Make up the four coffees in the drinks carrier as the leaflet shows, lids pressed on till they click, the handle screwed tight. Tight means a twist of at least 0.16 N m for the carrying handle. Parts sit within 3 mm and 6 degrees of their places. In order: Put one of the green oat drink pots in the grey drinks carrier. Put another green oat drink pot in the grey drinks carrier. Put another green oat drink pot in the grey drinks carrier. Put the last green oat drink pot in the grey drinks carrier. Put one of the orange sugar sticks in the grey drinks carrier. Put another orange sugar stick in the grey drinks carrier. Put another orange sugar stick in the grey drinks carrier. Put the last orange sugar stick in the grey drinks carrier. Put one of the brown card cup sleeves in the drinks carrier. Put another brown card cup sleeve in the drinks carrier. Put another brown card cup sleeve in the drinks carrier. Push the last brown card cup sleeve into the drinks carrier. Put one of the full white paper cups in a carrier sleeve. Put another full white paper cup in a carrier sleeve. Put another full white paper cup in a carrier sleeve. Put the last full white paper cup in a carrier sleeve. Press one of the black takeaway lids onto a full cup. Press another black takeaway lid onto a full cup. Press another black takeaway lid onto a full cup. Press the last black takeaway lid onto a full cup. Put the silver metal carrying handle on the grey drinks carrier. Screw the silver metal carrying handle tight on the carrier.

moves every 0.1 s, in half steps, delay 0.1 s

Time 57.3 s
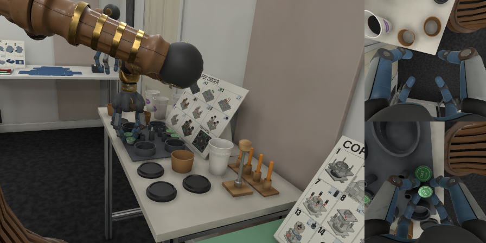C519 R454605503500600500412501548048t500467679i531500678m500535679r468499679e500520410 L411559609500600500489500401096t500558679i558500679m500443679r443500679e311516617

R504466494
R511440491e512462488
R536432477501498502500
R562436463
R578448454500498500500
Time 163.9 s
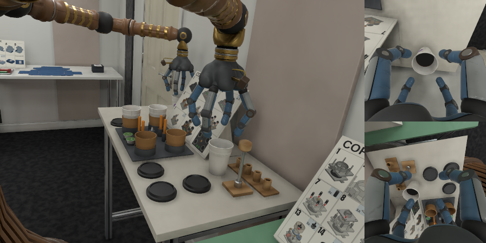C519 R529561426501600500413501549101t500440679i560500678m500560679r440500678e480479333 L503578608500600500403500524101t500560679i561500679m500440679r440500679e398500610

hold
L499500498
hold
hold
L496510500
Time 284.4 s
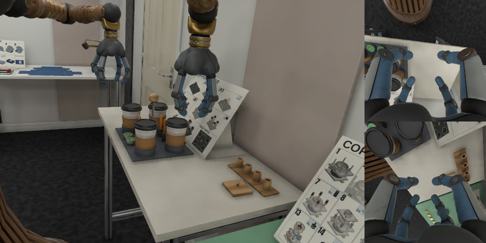C519 R513555445500600501569500427056t500462679i538500679m500538679r462500679e486458348 L424561554500600500403500524093t500556679i556500678m500444679r444500678e348494625

hold
hold
R497498499
hold
hold
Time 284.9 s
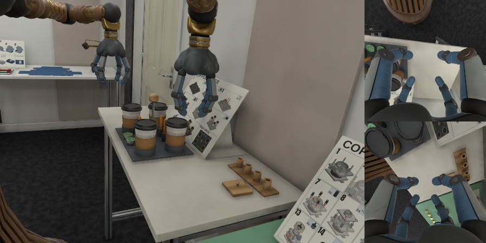C519 R513556445500600500568500427056t500462679i538500679m500538679r462500679e486458348 L424561554500600500403500524093t500556679i556500678m500444679r444500678e348494625

hold
hold
hold
hold
hold
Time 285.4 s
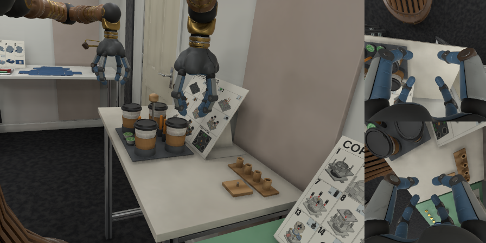C519 R513556446500600500568500427056t500462679i538500679m500538679r462500679e486458348 L424561554500600500403500524093t500556679i556500678m500444679r444500678e348494625

done
